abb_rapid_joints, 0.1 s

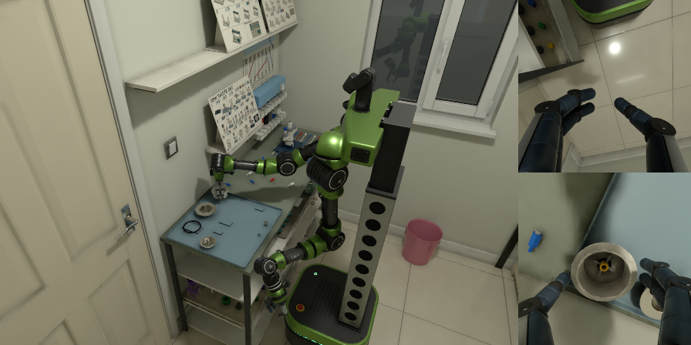R joints -28 51 47 -40 -93 -100, 704 37 846, 0 0 -100, -57 82 0, 98, tips 0 -58 145, 12 57 147, -12 57 147. L joints 58 -17 114 -40 -103 -86, 160 479 675, 0 0 -100, -94 35 0, 26, tips 0 22 146, 12 -21 146, -12 -21 146. Torso joints 518. Base. Camera -166 1298 1980, 37 -74 -56, -89 -45 0
T_ROB_R: MoveAbsJ [-28.4,51.5,47.3,-39.7,-92.6,-100.3], vmax, fine, tool0;
T_ROB_R: g_MoveTo 98.1;
T_ROB_R: Set_thumb [0.0,-58.0,145.2];
T_ROB_R: Set_index [11.5,57.2,146.8];
T_ROB_R: Set_middle [-11.5,57.3,146.9];
T_ROB_L: MoveAbsJ [58.0,-16.6,114.4,-40.5,-103.4,-86.1], vmax, fine, tool0;
T_ROB_L: g_MoveTo 26.3;
T_ROB_L: Set_thumb [0.0,22.4,145.7];
T_ROB_L: Set_index [11.5,-21.0,146.3];
T_ROB_L: Set_middle [-11.5,-21.0,146.3];
Set_torso [517.7];
Set_base [0.0,0.0,0.0];

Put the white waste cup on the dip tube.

T_ROB_R: g_MoveTo 88.4;
T_ROB_R: Set_thumb [0.0,-52.6,145.2];
T_ROB_R: Set_index [11.5,52.2,146.8];
T_ROB_R: Set_middle [-11.5,53.6,146.9];
T_ROB_L: g_MoveTo 26.1;
T_ROB_L: Set_index [11.5,-20.9,146.3];
T_ROB_L: Set_middle [-11.5,-20.9,146.3];
